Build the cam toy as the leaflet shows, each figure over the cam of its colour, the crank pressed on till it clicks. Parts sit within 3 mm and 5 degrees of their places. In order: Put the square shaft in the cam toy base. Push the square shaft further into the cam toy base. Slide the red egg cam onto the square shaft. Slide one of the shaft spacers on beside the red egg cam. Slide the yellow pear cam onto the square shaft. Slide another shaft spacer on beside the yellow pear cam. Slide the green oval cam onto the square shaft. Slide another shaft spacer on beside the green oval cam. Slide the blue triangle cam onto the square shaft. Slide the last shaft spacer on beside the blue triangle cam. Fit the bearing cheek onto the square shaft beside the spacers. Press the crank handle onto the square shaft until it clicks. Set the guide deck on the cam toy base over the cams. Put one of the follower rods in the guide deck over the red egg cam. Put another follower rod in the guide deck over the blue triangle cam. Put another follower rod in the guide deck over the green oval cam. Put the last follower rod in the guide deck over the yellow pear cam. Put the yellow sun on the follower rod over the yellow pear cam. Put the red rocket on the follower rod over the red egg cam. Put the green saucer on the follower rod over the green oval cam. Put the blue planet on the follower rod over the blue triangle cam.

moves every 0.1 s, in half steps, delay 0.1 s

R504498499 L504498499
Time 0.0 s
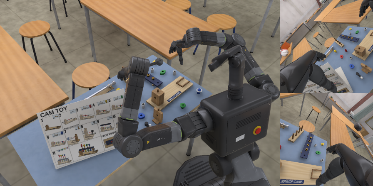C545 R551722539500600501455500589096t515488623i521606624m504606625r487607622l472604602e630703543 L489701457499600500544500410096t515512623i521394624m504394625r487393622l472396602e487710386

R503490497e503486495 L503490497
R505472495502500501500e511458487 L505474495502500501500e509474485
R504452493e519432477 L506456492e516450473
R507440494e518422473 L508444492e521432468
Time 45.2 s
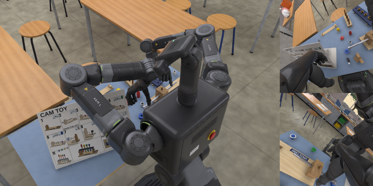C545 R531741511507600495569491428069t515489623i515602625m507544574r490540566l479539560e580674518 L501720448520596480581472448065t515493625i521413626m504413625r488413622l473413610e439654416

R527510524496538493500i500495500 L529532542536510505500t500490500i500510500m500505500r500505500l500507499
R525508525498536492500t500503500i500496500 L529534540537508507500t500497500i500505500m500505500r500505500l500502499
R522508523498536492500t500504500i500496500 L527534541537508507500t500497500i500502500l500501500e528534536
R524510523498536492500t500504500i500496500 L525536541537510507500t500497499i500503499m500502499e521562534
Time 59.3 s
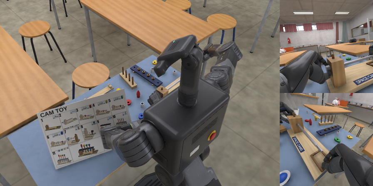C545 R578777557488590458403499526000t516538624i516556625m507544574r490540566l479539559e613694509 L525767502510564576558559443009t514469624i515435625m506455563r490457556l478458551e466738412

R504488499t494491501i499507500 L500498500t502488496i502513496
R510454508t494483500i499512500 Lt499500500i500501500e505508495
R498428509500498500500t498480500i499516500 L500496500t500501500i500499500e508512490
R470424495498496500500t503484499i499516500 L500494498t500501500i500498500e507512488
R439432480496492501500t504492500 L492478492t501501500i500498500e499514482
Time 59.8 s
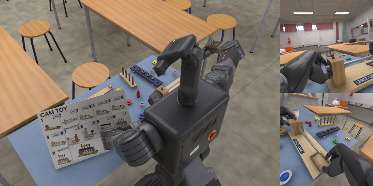C545 R579770558488590458403499525017t511524625i515567625m507544574r490540566l479539559e616689508 L525767502510564576558558443012t514471624i515434625m506455563r490457556l478458551e466739411

R418440471496490501500i500506500 L481454482t501502500i500498500e485514473
R409446465496490501500 L467430475498502500500t501508500i500494500m500501504r500502504l501502502
R408448461496490499500t501500500 L458418473494504501500i500495500m500501506r500501503l501502503
R408452461496490499500 L450408475492508500500m500500506r500502507l501502504e435462498
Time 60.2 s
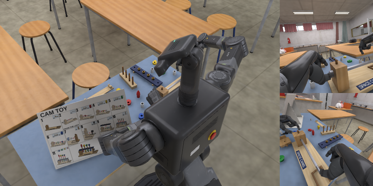C545 R564757553491589455402499519030t514515625i515578625m507544574r490540566l479539559e618683508 L522759499511564576557558442017t514475624i515430625m506456564r490457557l478459552e463741406

R406460462496490501500 L446402474488510501500t500501500m500500506l500501505e428450500
R408472461496492501500 L442400475488510501500m500500506r500500504e428442500
R409484459496490501500 L443402477487512499500m500500502r500500502l500500503e432438499
R412500454496490501500 L443402477485512500500m500500502r500500502e434432498
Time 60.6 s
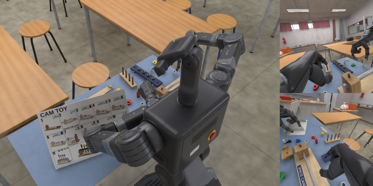C545 R545749545494588452401500512030t515516624i515578625m507544574r490540566l479539559e614681510 L512740494515570570553554435023t515480624i515427625m506456572r490459563l479461557e448732405

R413514450496490501500 L445400477486512501500l500500502e437426497
R412526446496492501500 L444404473488512501500e439422488
R414534443496492501500 L441416470488512501500r500501501e440424476
R414536443496490501500 L434432467486510501500e438430458
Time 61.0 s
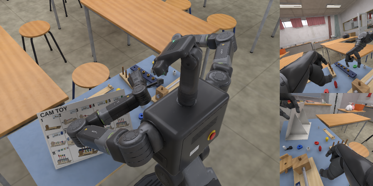C545 R527752536498586449400500505030t515516624i515578625m507544574r490540566l479539559e604681514 L500720489521576561547547425023t515479624i515427625m506457574r490459565l478461560e434717403

R414536443496490501500 L424448461485510500500e438436435
R412536444497490503500 L415464457487512499500
R411536442497490503500 L406480455488512501500
R410538444496492501500 L400492455486512501500
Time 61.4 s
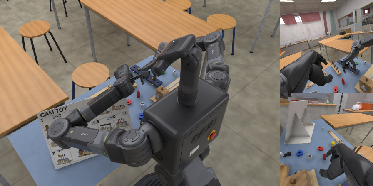C545 R508760524501584446400500497030t515516624i515578625m507544574r490540566l479539559e590685517 L484709481525582552541540418023t515479624i515427625m506457574r490460566l478461560e421703390

R409538449498492500500 L396498454485512500500
R411538448498490500500 L394498455487512499500
R411536450496490501500 L396498454487512499500e484458397
R430526460 L398496454488510501500
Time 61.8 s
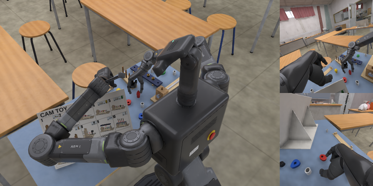C545 R489768513505583444401499490030t515516624i515578625m507544574r490540566l479539559e572692517 L463708471528587541533531411023t515479624i515427625m506457574r490460566l478461560e414696367

R466512478 L401496457488510501500
R493500496500500502500 L402494456486512501500
L404494456485512500500
L402494455485512500500
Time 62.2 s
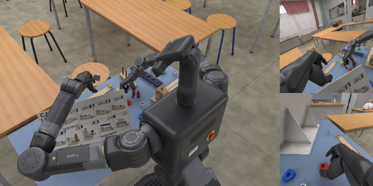C545 R480772508506582443401499487030t515516624i515578625m507544574r490540566l479539559e563696516 L441708462531590531526523406023t515479624i515427625m506457574r490460566l478461560e414689351

L400496453486512501500
L398498454486512501500
L400500453488512501500
L401502453488512501500e499490504
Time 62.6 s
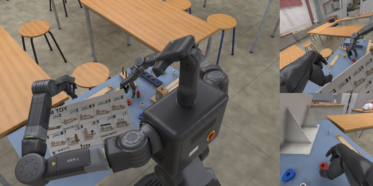C545 R480772508506582443401498487030t515516624i515578625m507544574r490540566l479539559e563697516 L420707452533592519518514403023t515479624i515427625m506457574r490460566l478461560e414688345

L401500453486512501500
L401498453486512501500
L400498455486512501500
L421498466488510503500
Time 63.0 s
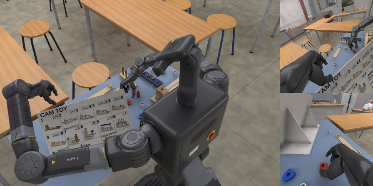C545 R480772508506582443401498487030t515516624i515578625m507544574r490540566l479539559e563696515 L399708441534594508510505401023t515479624i515427625m506457574r490460566l478461560e414686348

L463498485
L493498496
hold
hold
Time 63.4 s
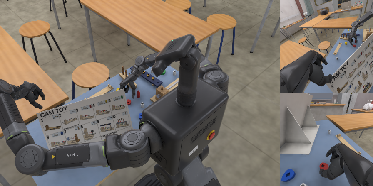C545 R480772508506582443401498487030t515516624i515578625m507544574r490540566l479539559e563696515 L388708437534594502505500400023t515479624i515427625m506457574r490460566l478461560e413685353

hold
hold
R504500501 L505496503
L507496502
hold
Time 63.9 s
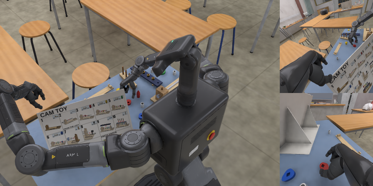C545 R480772508506582443401498487030t515516624i515578625m507544574r490540566l479539559e563696515 L388708437533594502505500400023t515479624i515427625m506457574r490460566l478461560e413685353

R502498501
hold
hold
R504520499500496500500
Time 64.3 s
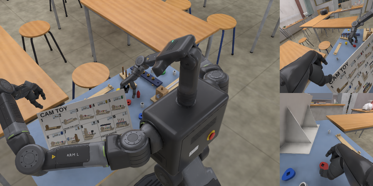C545 R480772508506582443401498487030t515516624i515578625m507544574r490540566l479539559e563697515 L388708437533594502505500400023t515479624i515427625m506457574r490460566l478461560e413685353

R506542500502494500500
R504544499
R502530501500498500500
R502516500
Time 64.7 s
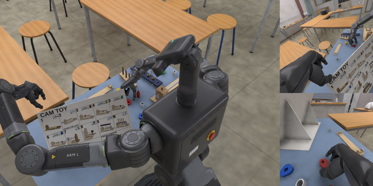C545 R481779509508582444401499485030t515516624i515578625m507544574r490540566l479539559e560701514 L388708437533594502505500400023t515479624i515427625m506457574r490460566l478461560e413685353

hold
hold
hold
Rt500506500i500494500
R502498500t500512500i500489500
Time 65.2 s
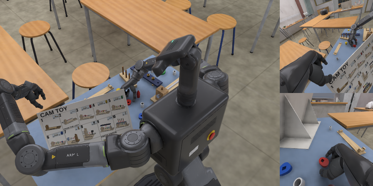C545 R481781509508582444401499484030t515516624i515578625m507544574r490540566l479539559e559703513 L388708437533594502505500400023t515479624i515427625m506457574r490460566l478461560e413685353

Rt500512500i500488500
Rt500511500i500489500
Rt500502499i501496499m500500499r500500499
Rt500506498i501493498m500500497r500500497l500500498
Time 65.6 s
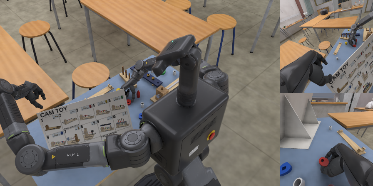C545 R481781509508582444401499484016t515525625i515568626m507544574r490540566l479539559e559703513 L388708437533594502505500400023t515479624i515427625m506457574r490460566l478461560e413685353

Rt500504498i501496498
Rm500500497r500500497l500500497
Rm500500497r500500497
Rm500500497l500500498
hold
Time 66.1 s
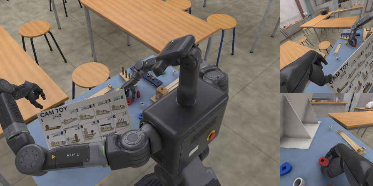C545 R481781509508582444401499484016t515525624i515568625m507544570r490540562l479539556e559703513 L388708437533594502505500400023t515479624i515427625m506457574r490460566l478461560e413685353

R504494499m500500498r499501498l500501498
R504486499
R502474500
R501460498
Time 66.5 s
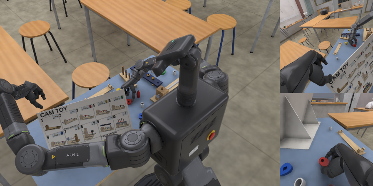C545 R481780508508582444401499484016t515525624i515568625m507544567r490541560l478540554e560702513 L388708437533594502505500400023t515479624i515427625m506457574r490460566l478461560e413685353

R500448500
R502454500
R502474500
hold
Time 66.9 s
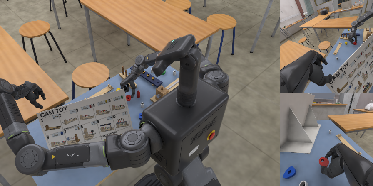C545 R481771508508582444401499484016t515525624i515568625m507544567r490541560l478540554e562696515 L388708437533594502505500400023t515479624i515427625m506457574r490460566l478461560e413685353

R502498500
hold
R504498499500498502500
R513494501506488509500
R523492502510478514500
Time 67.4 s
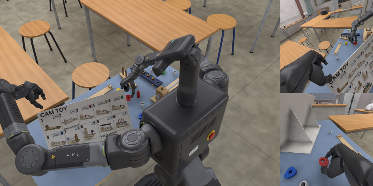C545 R481771508508583444402498483016t515525624i515568625m507544567r490541560l478540554e563696516 L388708437533594502505500400023t515479624i515427625m506457574r490460566l478461560e413685353

R530490503513474517500
R532492502513472519500
R530490503513472519500t501504499
R529490501513472519500
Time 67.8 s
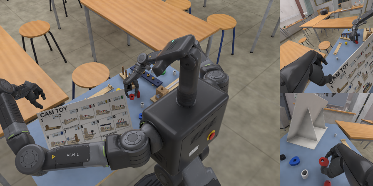C545 R486769510507588454408488464016t515525624i515568625m507544567r490541560l478540554e567696516 L388708437533594502505500400023t515479624i515427625m506457574r490460566l478461560e413685353

R529490501515472519500
R529488501515472519500
R527488501513470517500
R529490501513472517500
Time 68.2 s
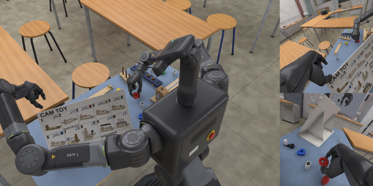C545 R492768510503593465419481444016t515525624i515568625m507544567r490541560l478540554e572695517 L388708437533594502505500400023t515479624i515427625m506457574r490460566l478461560e413685353

R529492501513472517500
R530492503513472519500
R531492500513472519500e519490503
R531492500513474517500
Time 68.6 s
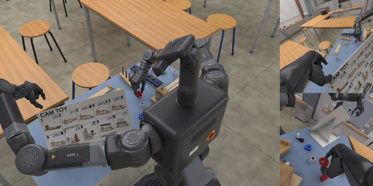C545 R497766511496596473435477427016t515525624i515568625m507544567r490541560l478540554e576694517 L388708437533594502505500400023t515479624i515427625m506457574r490460566l478461560e413685353

R518492499509482510500
hold
R502498500
hold
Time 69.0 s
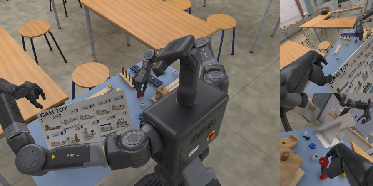C545 R500765511492597478445478420016t516525624i515568625m507544567r490541560l478540554e579692518 L388708437533594502505500400023t515479624i515427625m506457574r490460566l478461560e413685353

hold
B500497500
B500488500
B500475500
B500463500
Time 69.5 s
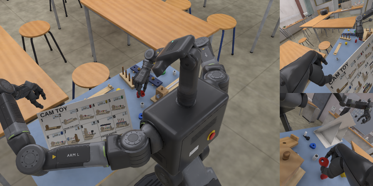C545 R501765512493597478444478420016t516525624i515568625m507544567r490541560l478540554e581692519 L389708438534594502505500400023t515479624i515427625m506457574r490460566l478461560e415685354

B500453499
B499445499
B499442499
B500441499
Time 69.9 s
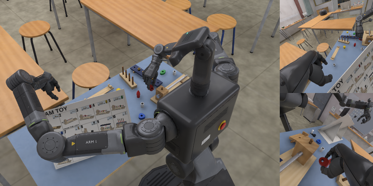C545 R517766526493597478444478420016t516525624i515568625m507544567r490541560l478540554e596693532 L405707452533594502505500400023t515479624i515427625m506457574r490460566l478461560e429685368

B500442499
B500447499
B500455499
B499465500
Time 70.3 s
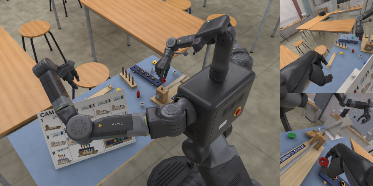C545 R536766543492597478444477420016t516525624i515568625m507544567r490541560l478540554e615692549 L424707470533594501505500400023t515479624i515427625m506457574r490460566l478461560e448685385

B499477500
B500489500
hold
hold
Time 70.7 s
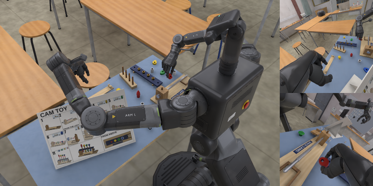C545 R544766551492597478444477420016t516525624i515568625m507544567r490541560l478540554e623692556 L433707477533594501505500400023t515479624i515427625m506457574r490460566l478461560e456685392

hold
hold
hold
hold
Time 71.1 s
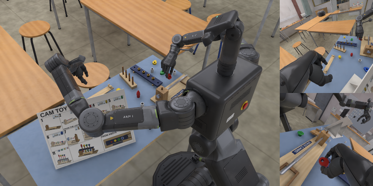C545 R543766550493597478444478420016t516525624i515568625m507544567r490541560l478540554e623692556 L432708476533594502505500400023t515479624i515427625m506457574r490460566l478461560e456685392

hold
hold
R510488500502488510500
R521478501507478521500
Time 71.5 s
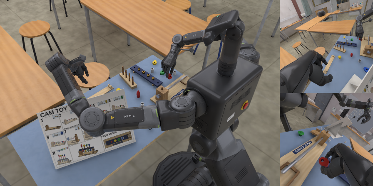C545 R544766550493597478444478420016t516525624i515568625m507544567r490541560l478540554e623692556 L432708477533594502505500400023t515479624i515427625m506457574r490460566l478461560e456685392

R525474502509472527500
R525474502507472527500
R525478502506472525500
R527482501508472525500
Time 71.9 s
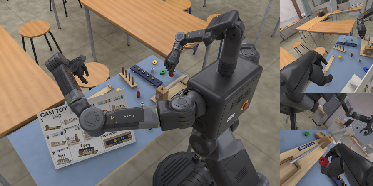C545 R547761551480596480463474411016t516525624i515568625m507544567r490541560l478540554e628692556 L432707477533594502505500400023t515479624i515427625m506457574r490460566l478461560e456685392

R527486501508472525500
R530488505508472525500
R532492504506470525500
R532494504506470525500
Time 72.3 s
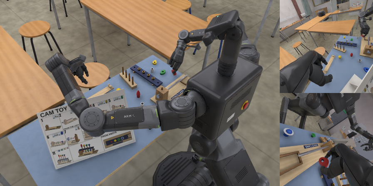C545 R552758552467592481487475404016t516525624i515568625m507544567r490541560l478540554e634692555 L432708477533594502505500400023t515479624i515427625m506457574r490460566l478461560e456685392

R532496504508472525500
R534496506508472525500
R536496503507472527500
R534496506507472527500
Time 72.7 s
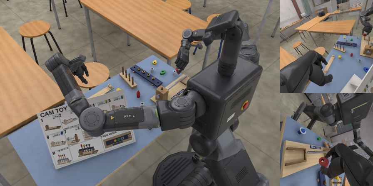C545 R558757552454586477512481403016t516525624i515568625m507544567r490541560l478540554e638693554 L432708477533594502505500400023t515479624i515427625m506457574r490460566l478461560e456685392

R534498506508472525500
R534500506508472525500
R534500504508472525500
R536500503508472525500
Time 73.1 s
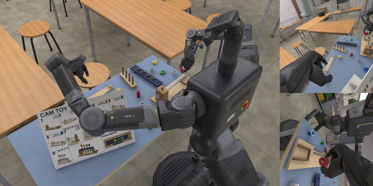C545 R565756553444578471534490407016t516525624i515568625m507544567r490541560l478540554e642693553 L432708477533594502505500400023t515479624i515427625m506457574r490460566l478461560e456685393

R534502506508472525500
R534502506508472525500
R534500506508472525500
R534500506508472525500
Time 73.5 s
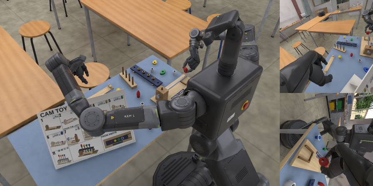C545 R572756554437569464553504415016t516525624i515568625m507544567r490541560l478540554e646694552 L432708477533594502505500400023t515479624i515427625m506457574r490460566l478461560e456685393

R533500506509472527500
R530500505506474525500
R521500503504482516500
hold
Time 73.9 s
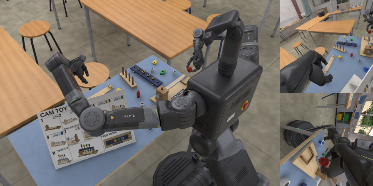C545 R578756555433558454566519428016t516525624i515568625m507544567r490541560l478540554e649694551 L432708477533594502505500400023t515479624i515427625m506457574r490460566l478461560e456685393

hold
hold
hold
hold
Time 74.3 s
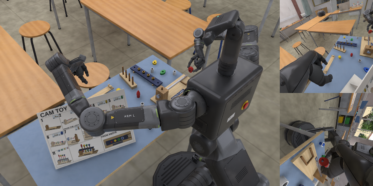C545 R579756555433557452568521430016t516525624i515568625m507544567r490541560l478540554e649694551 L432708477533594502505500400023t515479624i515427625m506457574r490460566l478461560e456685393

hold
hold
R500496498
hold
R501498498
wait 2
R496516499
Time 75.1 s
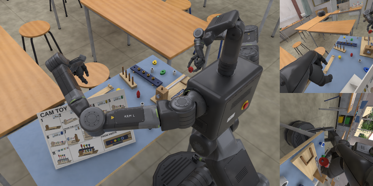C545 R579756555433557452568521430016t516525624i515568625m507544567r490541560l478540554e650694551 L432708477533594502505500400023t515479624i515427625m506457574r490460566l478461560e456685393

R491534498500498500500e479508505
R488536495
R488524493
R486514487501500498500
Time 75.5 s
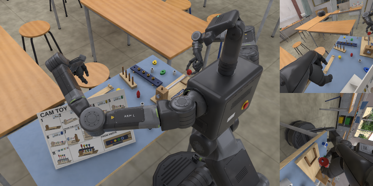C545 R577762555434557452569521431016t516525624i515568625m507544567r490541560l478540554e646695551 L432708477533594502505500400023t515479624i515427625m506457574r490460566l478461560e456685393

R483502484
R478498479
R475498475
R477498475
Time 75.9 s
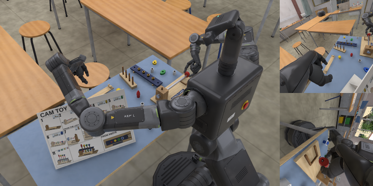C545 R573763551434558452569521431016t516525624i515568625m507544567r490541560l478540554e645696552 L432708477533594502505500400023t515479624i515427625m506457574r490460566l478461560e456685393

R482498478
R485498481
R488498484
R491498490
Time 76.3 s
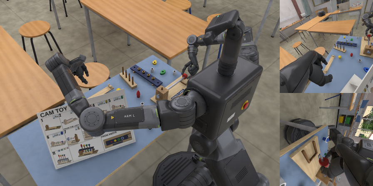C545 R569763547434558452569521431016t516525624i515568625m507544567r490541560l478540554e643697552 L432708477533594502505500400023t515479624i515427625m506457574r490460566l478461560e456685393

hold
hold
hold
R480500478
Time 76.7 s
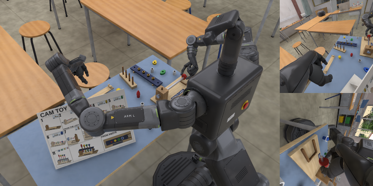C545 R568763546434558452569521431016t516525624i515568625m507544567r490541560l478540554e643697552 L432708477533594502505500400023t515479624i515427625m506457574r490460566l478461560e456685393

R458500457
R447498445498498500500
R447496445
R445496446
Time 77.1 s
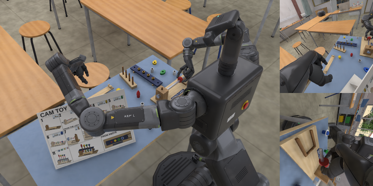C545 R560763538435558451570520431016t515525624i515568625m507544567r490541560l478540554e640699553 L432708477533594502505500400023t515479624i515427625m506457574r490460566l478461560e456685393

R448498447500500498500e463504507
R449498447
R450496449
R450496449
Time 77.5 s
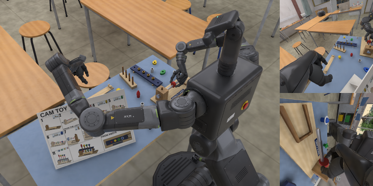C545 R548763527435558451570519431016t515525624i515568625m507544567r490541560l478540554e632700554 L432708477533594502505500400023t515479624i515427625m506457574r490460566l478461560e456685393

R455498453500498500500
R468498465
R480498478
R491498488
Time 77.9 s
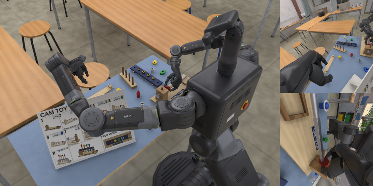C545 R540763518436559450571519432016t515525624i515568625m507544567r490541560l478540554e624702554 L432708477533594502505500400023t515479624i515427625m506457574r490460566l478461560e456685393

hold
R504498499
hold
hold
